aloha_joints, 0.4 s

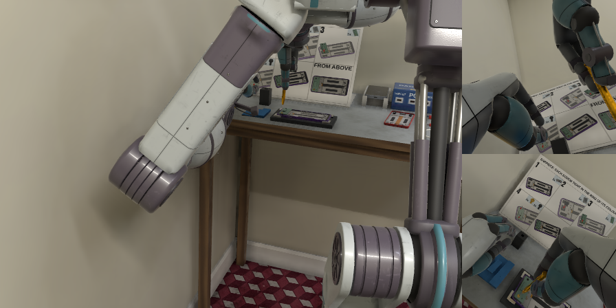R joints 113 1 -103 107 -134 93 -68, 587 255 936, 7 2 -100, 100 -4 7, 0, tips 22 46 153, 24 69 155, 9 56 79. L joints 9 34 3 111 24 12 24, 672 355 904, 88 -31 -36, -41 -10 -91, 0, tips 22 -45 154, 25 -71 155, 9 -55 93. Torso joints 463. Base. Camera -817 214 1254, 92 13 -37, 15 -99 3
[0.166, 0.598, 0.054, 1.931, 0.411, 0.205, 0.416, 0.00, 0.022, -0.045, 0.154, 0.025, -0.071, 0.155, 0.009, -0.055, 0.093, 1.966, 0.025, -1.790, 1.868, -2.346, 1.615, -1.180, 0.00, 0.022, 0.046, 0.153, 0.024, 0.069, 0.155, 0.009, 0.056, 0.079, 0.463, 0.000, 0.000, 0.000]

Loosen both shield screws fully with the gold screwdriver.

[0.167, 0.598, 0.054, 1.932, 0.411, 0.203, 0.416, 0.00, 0.022, -0.045, 0.154, 0.024, -0.071, 0.156, 0.009, -0.055, 0.093, 1.969, 0.084, -1.795, 1.906, -2.393, 1.471, -1.344, 0.00, 0.025, 0.064, 0.147, 0.028, 0.052, 0.148, 0.009, 0.055, 0.079, 0.462, 0.000, 0.000, 0.000]
